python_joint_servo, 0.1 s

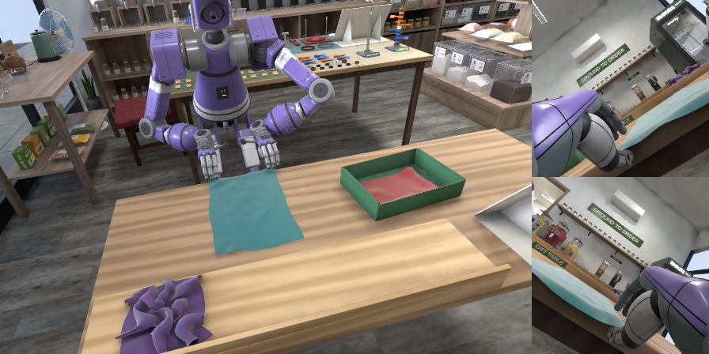R joints 20 29 -42 121 -68 -49 82, 460 -99 10, 77 0 -64, 64 0 77, 26, tips 15 26 124, 21 67 125, 4 67 125, -13 67 121. L joints 87 39 -122 122 -46 -101 115, 459 104 11, 77 0 -64, -64 0 -77, 24, tips 15 -27 124, 21 -66 125, 4 -66 125, -12 -65 122. Torso joints 384. Base. Camera 1446 -86 658, -81 14 -57, 22 97 -7
right.servo_j([0.347, 0.505, -0.725, 2.119, -1.194, -0.855, 1.432])
right.gripper.move(0.026)
right.move_thumb(0.015, 0.026, 0.124)
right.move_index(0.021, 0.067, 0.125)
right.move_middle(0.004, 0.067, 0.125)
right.move_ring(-0.013, 0.067, 0.121)
left.servo_j([1.522, 0.681, -2.129, 2.126, -0.806, -1.756, 2.003])
left.gripper.move(0.024)
left.move_thumb(0.015, -0.027, 0.124)
left.move_index(0.021, -0.066, 0.125)
left.move_middle(0.004, -0.066, 0.125)
left.move_ring(-0.012, -0.065, 0.122)
torso.move(0.384)
base.move(0.000, 0.000, 0.000)

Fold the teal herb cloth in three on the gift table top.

right.servo_j([0.344, 0.507, -0.725, 2.128, -1.190, -0.858, 1.425])
right.gripper.move(0.016)
right.move_thumb(0.015, 0.033, 0.124)
right.move_index(0.021, 0.062, 0.125)
right.move_middle(0.004, 0.062, 0.125)
right.move_ring(-0.013, 0.062, 0.121)
left.servo_j([1.496, 0.697, -2.093, 2.131, -0.822, -1.736, 1.981])
left.gripper.move(0.015)
left.move_thumb(0.015, -0.034, 0.124)
left.move_index(0.021, -0.062, 0.125)
left.move_middle(0.004, -0.061, 0.125)
left.move_ring(-0.012, -0.059, 0.122)
